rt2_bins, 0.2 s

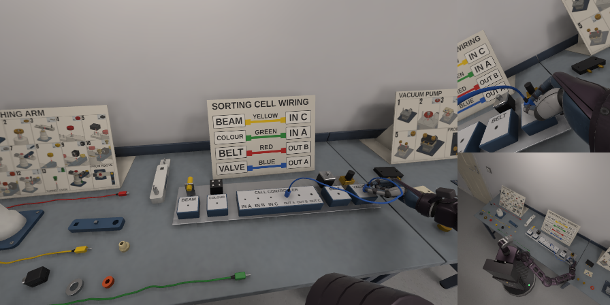R 213 -625 68, 73 53 -43, 57 -82 -4, 2, tips 15 28 104, 13 47 105, 5 38 52, -9 36 47, -18 35 43. Base. Head -30 38. Camera 123 -45 504, 68 -40 -62, -51 -86 0

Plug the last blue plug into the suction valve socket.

0 127 129 124 128 128 128 255 128 128 128 128 127 128 128 128 128 128 128 128 128 128 128 128 128 128 128 128
